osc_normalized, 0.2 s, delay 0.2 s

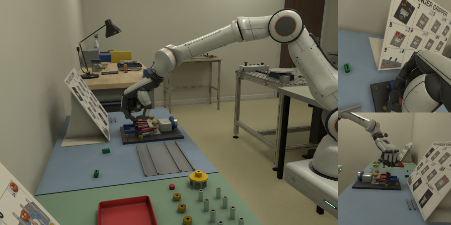R 660 -429 905, 6 6 -100, 70 -71 0, 0, tips 25 53 154, 26 80 156, 9 63 95, -14 59 85, -31 58 76. Base. Camera 853 691 1264, -28 -92 -28, -96 29 -2

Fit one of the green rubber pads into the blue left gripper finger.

[0.196, 0.105, -0.045, -0.012, 0.006, -0.270, 0.87, 0.000, 0.000, 0.000, 0.000, 0.000, 0.000, 0.001, 0.001, 0.016, 0.000, 0.002, 0.017, 0.004, 0.000, 0.007, 0.000, 0.000, 0.000]
